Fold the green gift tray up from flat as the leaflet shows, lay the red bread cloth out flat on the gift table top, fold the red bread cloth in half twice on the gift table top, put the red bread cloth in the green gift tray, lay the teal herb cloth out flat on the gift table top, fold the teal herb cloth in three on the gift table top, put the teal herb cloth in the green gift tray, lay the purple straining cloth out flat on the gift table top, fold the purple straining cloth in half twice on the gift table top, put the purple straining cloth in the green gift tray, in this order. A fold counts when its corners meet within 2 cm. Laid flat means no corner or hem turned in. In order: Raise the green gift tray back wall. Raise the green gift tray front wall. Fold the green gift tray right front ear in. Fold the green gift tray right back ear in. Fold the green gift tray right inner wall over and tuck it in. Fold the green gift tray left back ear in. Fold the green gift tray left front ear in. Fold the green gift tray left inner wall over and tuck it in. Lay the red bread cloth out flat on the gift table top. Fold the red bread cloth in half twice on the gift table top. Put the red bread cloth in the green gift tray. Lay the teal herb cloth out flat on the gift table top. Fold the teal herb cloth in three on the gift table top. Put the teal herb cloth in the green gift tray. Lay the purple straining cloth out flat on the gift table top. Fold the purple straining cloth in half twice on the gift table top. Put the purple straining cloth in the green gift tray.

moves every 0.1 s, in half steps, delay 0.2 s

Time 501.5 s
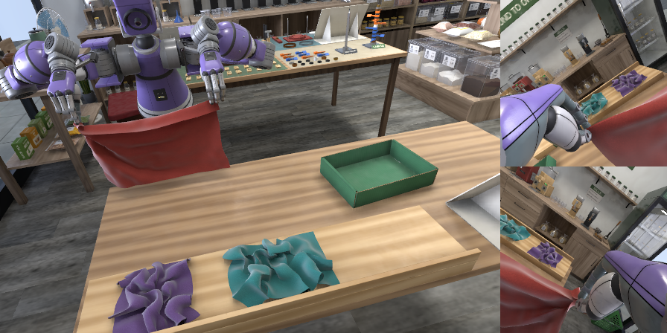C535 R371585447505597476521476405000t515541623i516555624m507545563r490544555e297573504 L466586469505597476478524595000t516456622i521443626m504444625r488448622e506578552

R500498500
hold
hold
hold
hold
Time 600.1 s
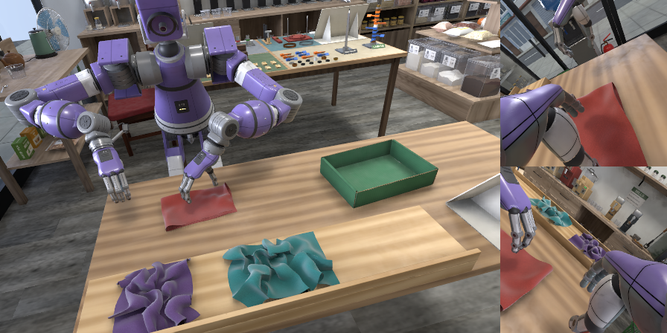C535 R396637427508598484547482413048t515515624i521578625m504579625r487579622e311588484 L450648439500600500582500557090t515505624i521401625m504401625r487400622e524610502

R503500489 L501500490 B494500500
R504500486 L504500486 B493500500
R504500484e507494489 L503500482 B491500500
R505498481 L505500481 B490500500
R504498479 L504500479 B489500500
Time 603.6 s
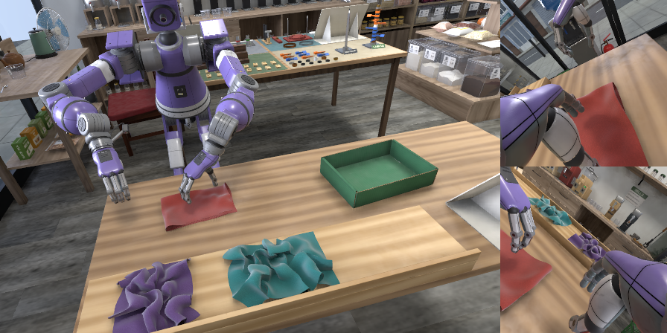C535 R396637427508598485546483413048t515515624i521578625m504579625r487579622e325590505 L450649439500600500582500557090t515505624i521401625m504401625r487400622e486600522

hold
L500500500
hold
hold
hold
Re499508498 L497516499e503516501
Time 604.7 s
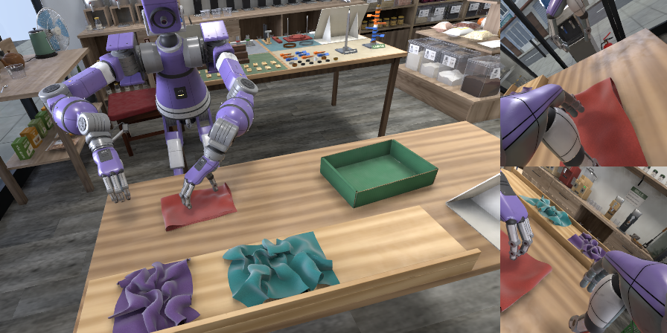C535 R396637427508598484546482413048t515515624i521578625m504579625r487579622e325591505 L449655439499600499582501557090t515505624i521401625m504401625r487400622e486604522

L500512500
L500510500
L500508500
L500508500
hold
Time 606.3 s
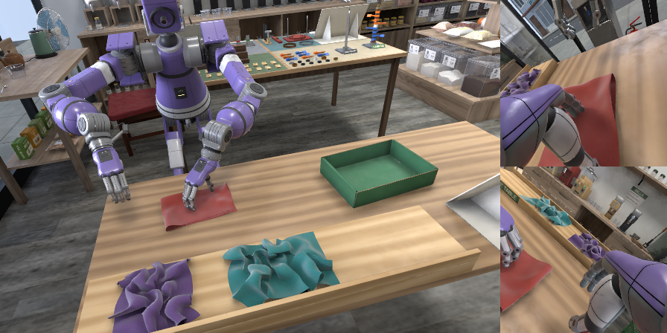C535 R396637427508598484546483413048t515515624i521578625m504579625r487579622e325591505 L447660444499600499564502577090t515505624i521401625m504401625r487400622e495612530

L492500518500472500500
L494500517500472500500
L493502520501472502500
L493500520500472500500
L492498518500472500500
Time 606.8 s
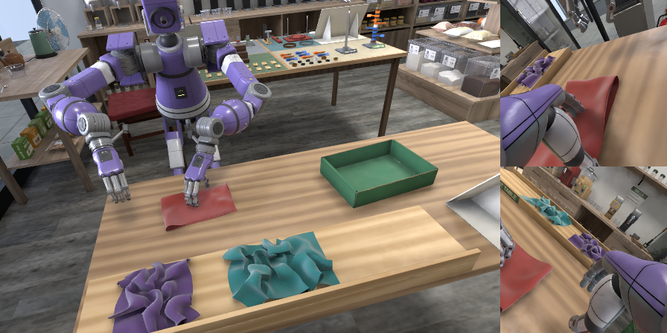C535 R396637427508598484546483413048t515515624i521578625m504579625r487579622e325591505 L445660449500600498539502592090t515505624i521401625m504401625r487400622e499614534

L492500518500472500500
L492500518500472500500
L492500518500472500500
L492500518500472500500
L492500518502472499500
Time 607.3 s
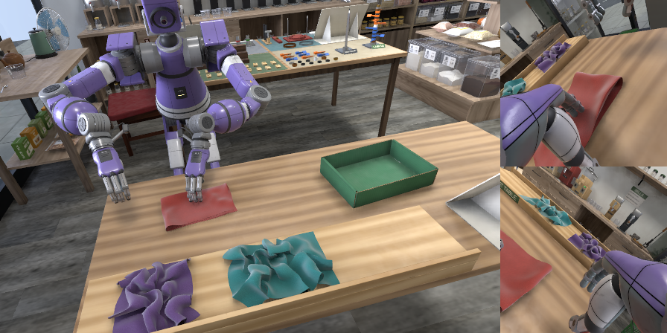C535 R396637427508598484546483413048t515515624i521578625m504579625r487579622e325591505 L444660454500600498516502599090t515505624i521401625m504401625r487400622e498618536

L492500518502472499500
L492500518500472500500
L492502518500472500500e485506497
L492502518500472500500
L492500518500472500500
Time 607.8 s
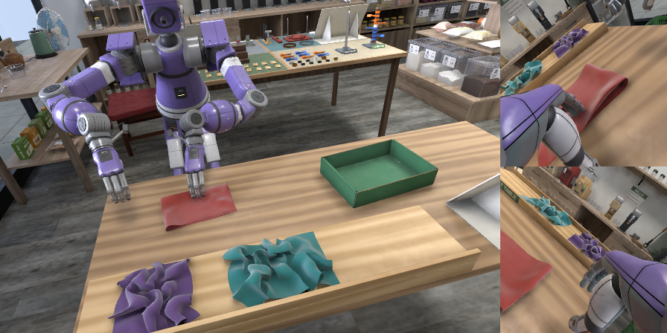C535 R396637427508598484546483413048t515515624i521578625m504579625r487579622e325591505 L441660460500600498487502599090t515505624i521401625m504401625r487400622e494622536

L493502520502472499500
L492500518502472499500
L490500519502474499500
L492500518500474500500
L495500512499484498500
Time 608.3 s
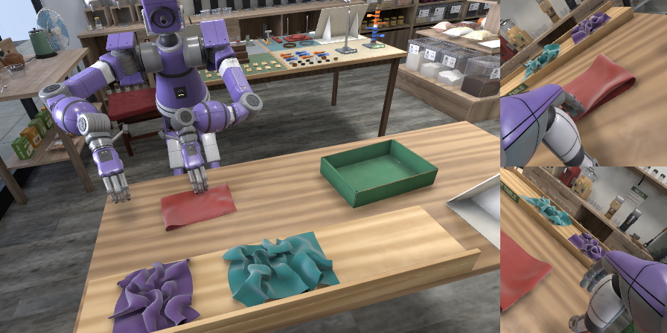C535 R396637427508598484546483413048t515515624i521578625m504579625r487579622e325591505 L439660465500600498461502592090t515505624i521401625m504401625r487400622e489624535

hold
hold
hold
L503488494500506500500
L506474487500512500500
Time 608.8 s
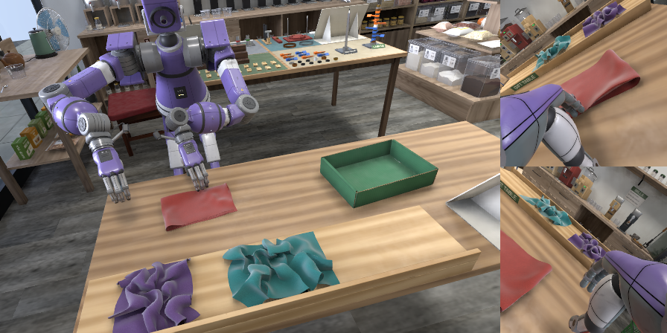C535 R396637427508598484546483413048t515515624i521578625m504579625r487579622e325591505 L438660467501600498451502587090t515505624i521401625m504401625r487400622e485626535

L507466484501516502500
L505468485501518502500
L506480483500524500500e525478495
L507492480500530500500
L510498478500534500500
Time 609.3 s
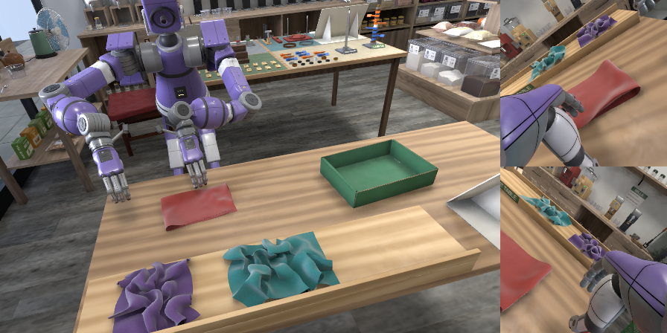C535 R396637427508598484546482413048t515515624i521578625m504579625r487579622e325591505 L440653464501600498462502593090t515505624i521401625m504401625r487400622e488622533

L510500478500534500500
L509500479500532500500
L509498479498534501500
L509498479498534501500
L509500479500532500500
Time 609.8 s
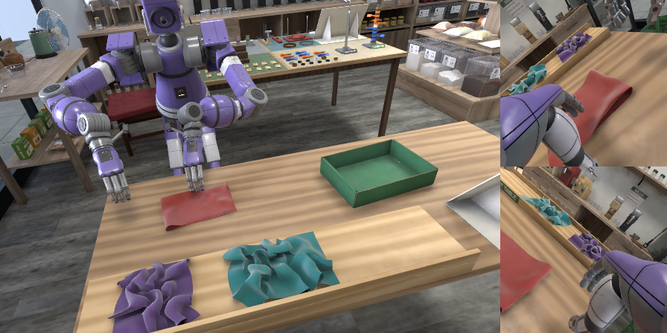C535 R396637427508598484546482413048t515515624i521578625m504579625r487579622e325591505 L442653458501600498492502600090t515505624i521401625m504401625r487400622e495618534

L508500477501534502500
L509500476501534502500
L510498478500534500500
L509498479500534500500
L509498479500532500500
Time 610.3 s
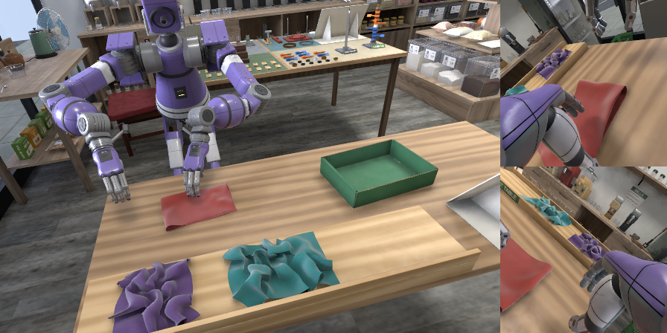C535 R396637427508598484546482413048t515515624i521578625m504579625r487579622e325591505 L444652452500600499524501597090t515505624i521401625m504401625r487400622e498615534

L508498477498532501500
L509500479498534501500
L509500479500534500500
L510498478500534500500
L509498479500532500500
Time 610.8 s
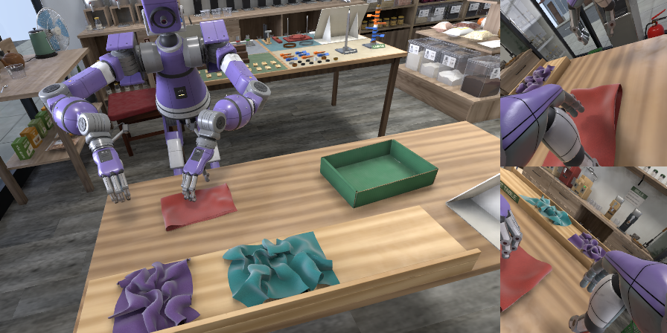C535 R396637427508598484546483413048t515515624i521578625m504579625r487579622e325591505 L446652446499600498553502585090t515505624i521401625m504401625r487400622e498611532

L510498478500532500500
L509502479500532500500
L506510483500526500500
L503518489499518498500
L504522491499514498500
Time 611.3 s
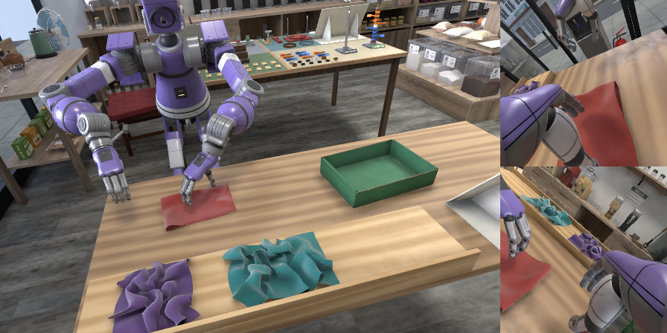C535 R396637427508598484546483413048t515515624i521578625m504579625r487579622e325591505 L449652441498600499574502567090t515505624i521401625m504401625r487400622e491607526

L505522493498512501500
L502520496500508500500
L500516500
L499512498
L500512500
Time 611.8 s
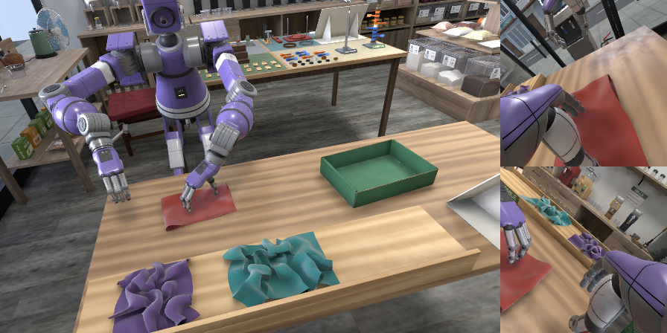C535 R396637427508598484546483413048t515515624i521578625m504579625r487579622e325591505 L449657439498600499582502557090t515505624i521401625m504401625r487400622e484606523

L500512500
L500512500
hold
hold
hold
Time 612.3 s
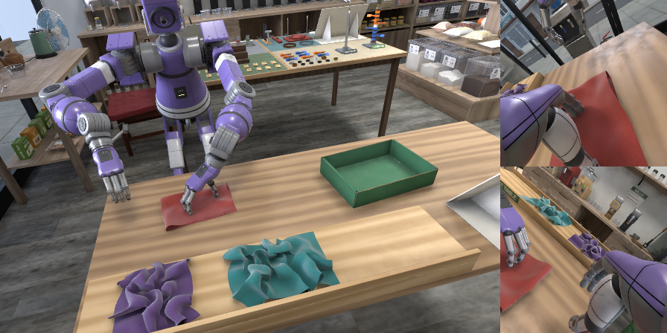C535 R396637427508598484546482413048t515515624i521578625m504579625r487579622e325591505 L449660439499600499582502557090t515506624i521401625m504401625r487400622e483607523

L500504507500488500500e526510513
L496504516500476500500e544518525
L494504522500472500500e547522531
L492504523500472500500e541518527
L491506521501470502500
L491506521499470503500
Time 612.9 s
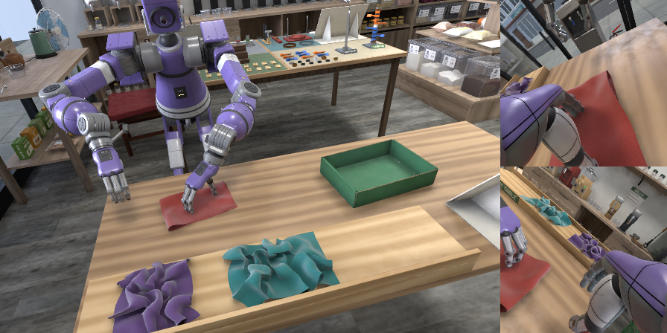C535 R396637427508598484546482413048t515515624i521578625m504579625r487579622e325591505 L449660441500600499574501568090t514506624i521401625m504400625r487400622e490609526

L491504521499472503500t502499501
L491504521501474502500t503499501m500501500
L495506515500482500500
Lt504499500
hold
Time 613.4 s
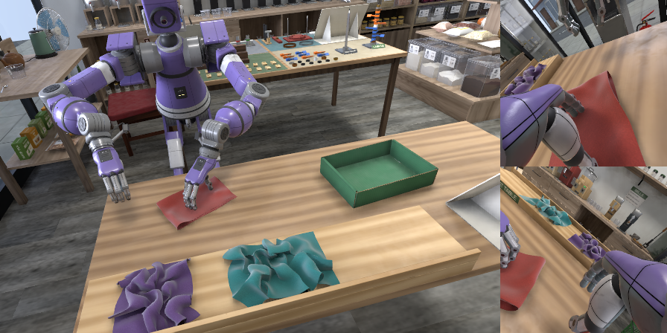C535 R396637427508598484546482413048t515515624i521578625m504579625r487579622e325591505 L446660446499600498554502584090t513506625i521401625m504400625r487400622e497613532

Lt505499500
L499504503501498502500
L496504509501488502500
L494506517498476501500
L493506520498472501500
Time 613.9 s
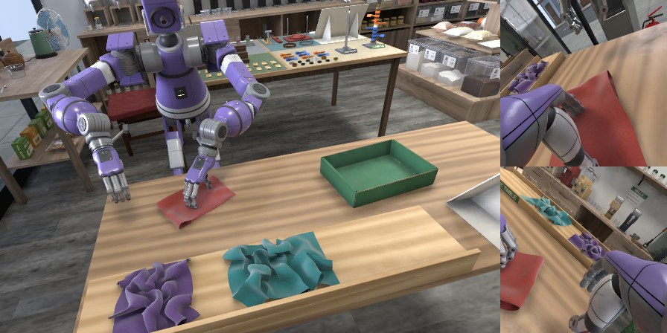C535 R396637427508598484546482413048t515515624i521578625m504579625r487579622e325591505 L446660447499600499551502586090t515506624i521401625m504401625r487400622e497613532

L493506520500472500500
L492506518500470500500
L491504521500470500500t502500500
L491504521501470502500
L491504521498472501500e497510506
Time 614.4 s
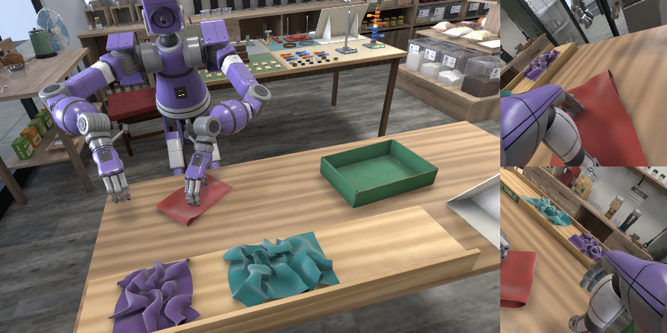C535 R396637427508598484546482413048t515515624i521578625m504579625r487579622e325591505 L445660451500600498532502595089t516505624i521401625m504401625r487400622e498616535

L491504521500472500500t501501500
L493504520500470500500
L492504518500470500500
L491504521500470500500
L491504521500472500500t501501500
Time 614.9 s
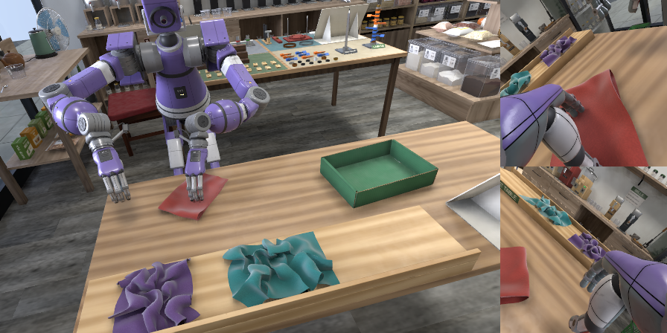C535 R396637427508598484546483413048t515515624i521578625m504579625r487579622e325591505 L443660457500600498504502600089t516505624i521401625m504401625r487400622e497619536

L490504519500472500500
L492504518500470500500t500501500
L491504521499470498500
L491504521499470498500
L493506520500472500500
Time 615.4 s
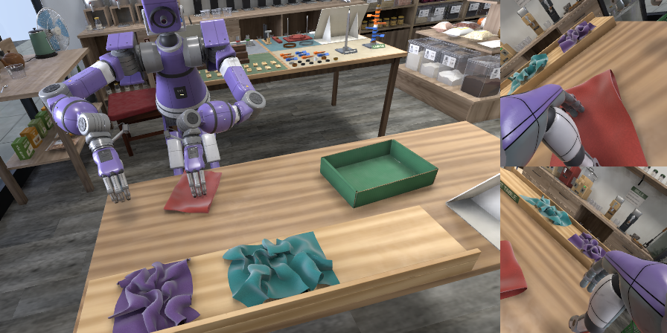C535 R396637427508598484546483413048t515515624i521578625m504579625r487579622e325591505 L441660462500600498477502597090t515506624i521401625m504401625r487400622e492623536

L493506520500470500500e478508494
L493504520500472500500
L494504513499484498500
hold
Lt502501500
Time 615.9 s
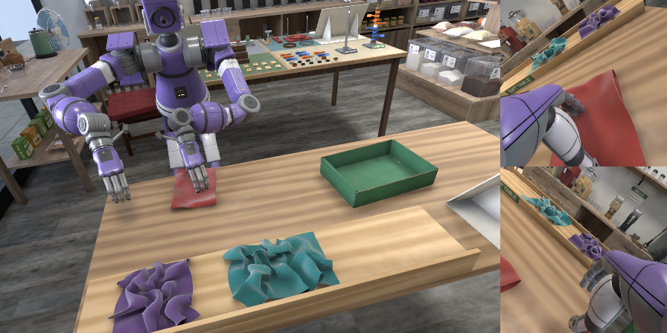C535 R396637427508598484546483413048t515515624i521578625m504579625r487579622e325591505 L439660467500600498453502588090t514506624i521401625m504401625r487400622e486625535

L500504500500498500500
hold
hold
L499504503499496498500
L499504505499494498500
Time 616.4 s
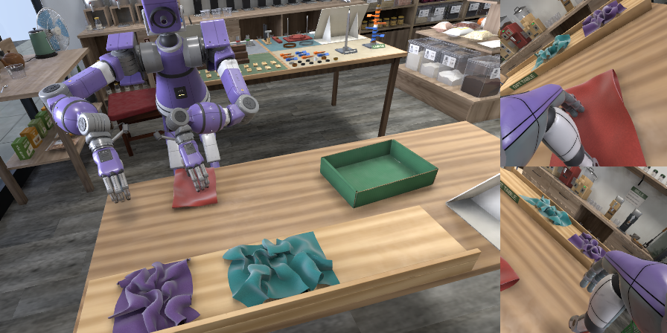C535 R396637427508598484546482413048t515515624i521578625m504579625r487579622e325591505 L439660467500600498450502587090t515506624i521401625m504401625r487400622e486626535

L497506506500492500500
L499506505500492500500t502501500
hold
L499506503
hold
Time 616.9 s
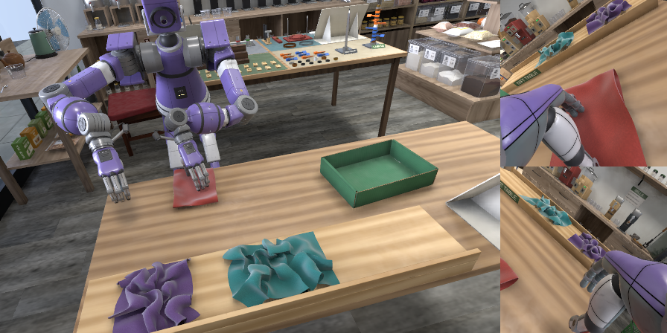C535 R396637427508598484546482413048t515515624i521578625m504579625r487579622e325591505 L438660468500600498447502585090t515506624i521401625m504401625r487400622e484626535

hold
R506504519496500498500 L500490504496504498500t501496500i500504500m500504500r500504500
R510506538494500497500 L501474506493508495500t500496500i500505500m500505500r500507500
R512508549493500495500 L503464505489512493500t499496500i500505500m500505500r500504500
R513508548493500495500 L504464507489512493500t499496500i500505500m500505500r500504500
R514510545493500495500 L507478517488514495500t500496500i500505500m500505500r500504500
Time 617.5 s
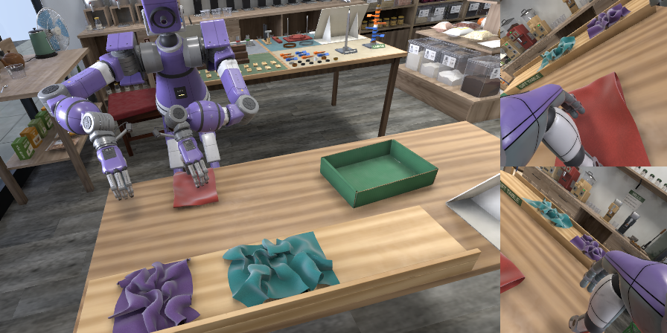C535 R398638432510598481546479414048t515515624i521578625m504579625r487579622e322592507 L439657469503600495449506586082t516502625i521405625m504405625r487405622e485626535

R513510548491500496500 L509492527485516495500t500494500i500505500m500505500
R516514560490500494500 L511500535481518495500t500497500i500505500m500505500r500504500
R517518571489498493500t500502500i500499500r500499500 L512504541481520495500t500497500i500505500m500505500r500504500e552504539
R519520574487498494500t500501500m500499500 L513506543482520497500t500497500i500504500m500505500r500504500
R518520575487498494500 L512506541482520497500t500497500i500505500m500505500r500504500
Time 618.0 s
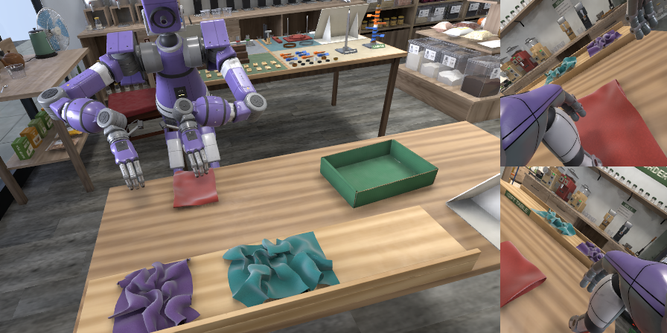C535 R402641446514595473544469416048t515515624i521578625m504579625r487579622e317597512 L441653475506598480463521590069t515496625i521413625m504412625r487410622e494626540

R519518574486498492500e486526524 L512508541481520495500t500497500r500505500
R520518576486498492500 L513508543481522495500t500497500i500504500m500504500r500505500
R520520576487498494500 L513508543481522495500t500497500r500505500
R520520576487498494500r500499500 L514506540479520496500t500496500i500504500m500504500r500505500
R519520577486498492500t501505500i500498500m500499500 L512506541480520498500
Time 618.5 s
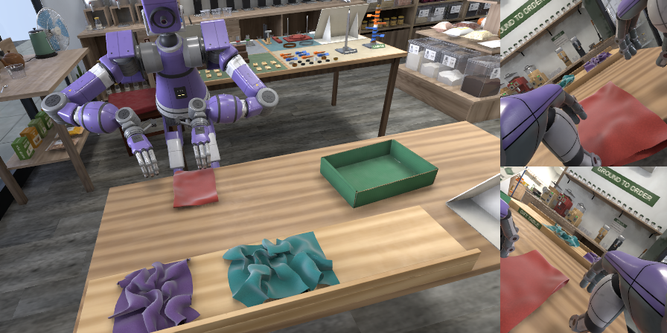C535 R407645466521590461543455422046t515516624i521577625m504578625r487578622e312605519 L444654485505592462482539591058t515492625i521419625m504419625r487418622e507627552

R517520573486498492500t500501500i500499500e502538524 L513506539482520497500t500496500i500503500m500503500r500503500e540484551
R519522574487498494500t501504500i500497500m500498500 L511508535482518497500t500496500i500502500m500502500e537482548
R521522569487498494500t500499500i501500500m500499500 L511512531482516497500t500496500
R520530544489500493500i500501500 L505518518483510498500t500495500
R520538519489500493500i500501500 L501526506486506499500i500503500m500502500
